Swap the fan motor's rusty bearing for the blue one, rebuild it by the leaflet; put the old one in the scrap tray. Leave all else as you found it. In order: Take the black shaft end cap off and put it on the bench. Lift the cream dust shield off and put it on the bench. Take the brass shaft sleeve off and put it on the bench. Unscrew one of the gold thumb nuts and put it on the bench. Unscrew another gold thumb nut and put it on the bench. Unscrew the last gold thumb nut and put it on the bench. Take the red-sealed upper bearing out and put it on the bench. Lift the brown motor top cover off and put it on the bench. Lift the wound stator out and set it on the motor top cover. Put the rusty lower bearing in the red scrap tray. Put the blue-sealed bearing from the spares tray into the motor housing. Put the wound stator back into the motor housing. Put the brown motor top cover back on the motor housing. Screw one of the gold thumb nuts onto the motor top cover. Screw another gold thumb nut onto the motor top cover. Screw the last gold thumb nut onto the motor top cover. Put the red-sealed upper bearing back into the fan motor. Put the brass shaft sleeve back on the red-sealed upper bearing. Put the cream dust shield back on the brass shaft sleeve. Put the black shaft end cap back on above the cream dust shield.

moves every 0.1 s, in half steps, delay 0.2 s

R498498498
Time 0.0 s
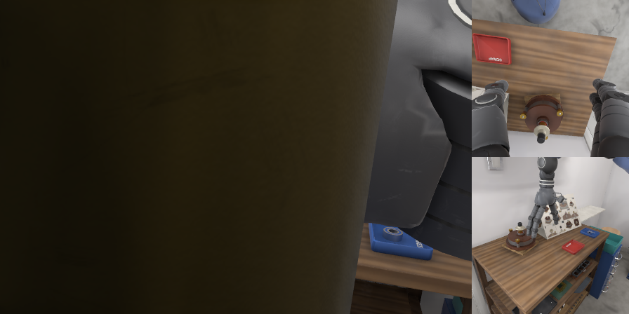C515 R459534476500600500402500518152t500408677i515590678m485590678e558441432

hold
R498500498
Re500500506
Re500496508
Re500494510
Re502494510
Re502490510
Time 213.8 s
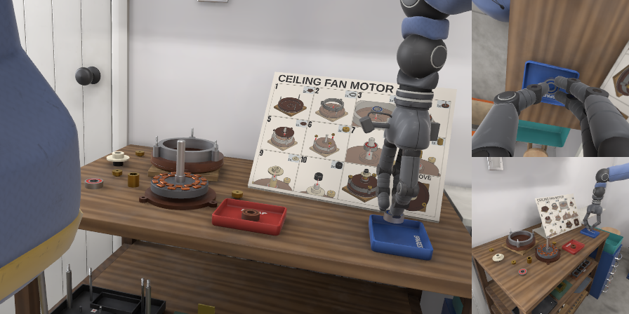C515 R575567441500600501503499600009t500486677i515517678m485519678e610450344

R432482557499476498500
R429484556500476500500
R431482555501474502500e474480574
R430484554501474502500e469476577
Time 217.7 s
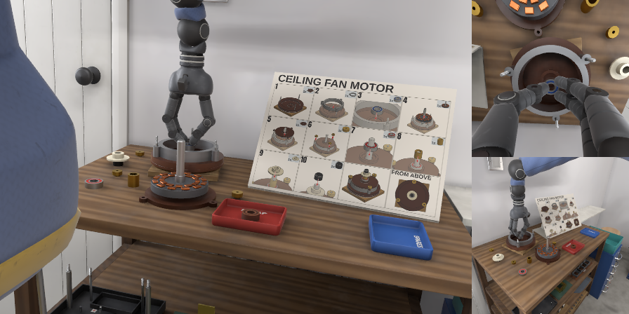C515 R473566528500600501403500524009t500486677i515517678m485519678e533437446

R498508497
R499502498
hold
hold
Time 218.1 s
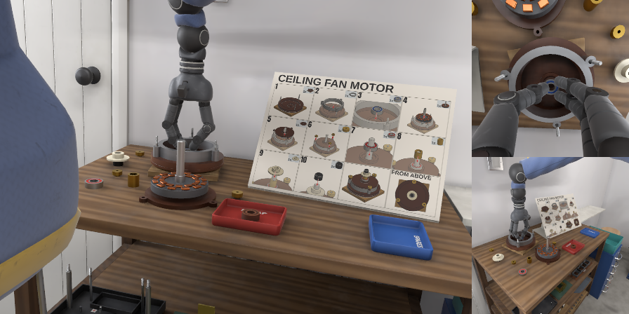C515 R473569527500600500403500524009t500486677i515517678m485519678e533439446

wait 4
R497500499
R499504498
R499508498
R497508499
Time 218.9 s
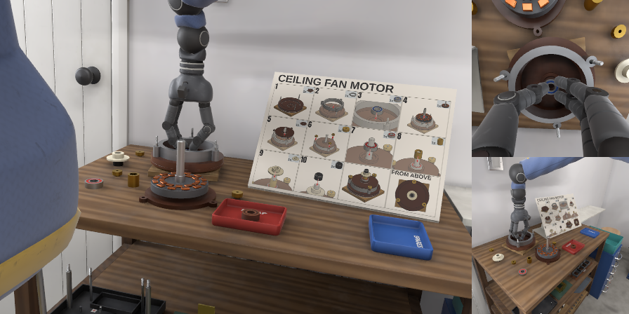C515 R474570527500600501403500524009t500486677i515517678m485519678e533439447

hold
hold
R499498498
R499496498
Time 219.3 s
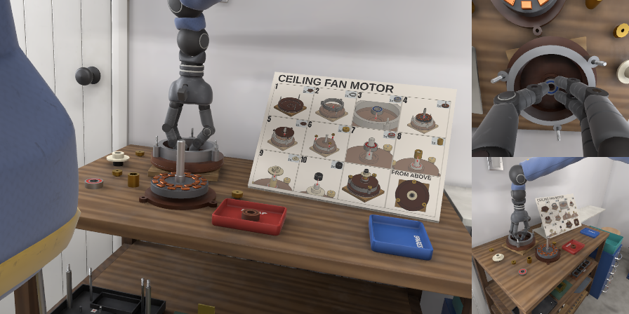C515 R474571527500600501403500524009t500486676i515517678m485519678e533440447

hold
R496498498
R496500498
R497502499
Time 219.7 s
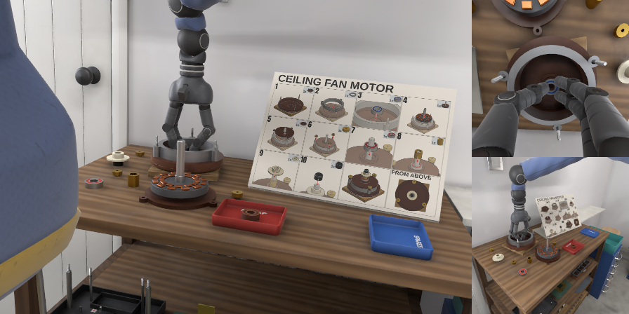C515 R474571527500600501403500524009t500486677i515517678m485519678e533440447

R499502498
hold
hold
hold
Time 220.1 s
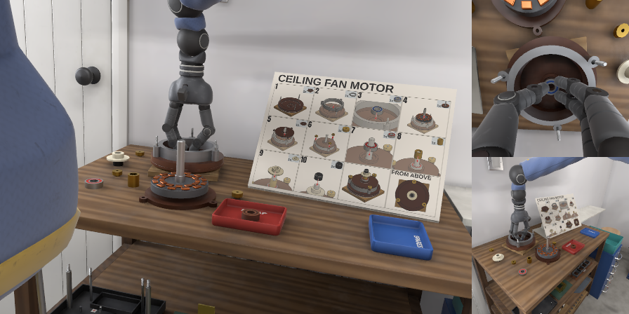C515 R474571527500600501403500524009t500486676i515517678m485519678e533440447

hold
R497500499
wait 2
R496500498
hold
R498498497
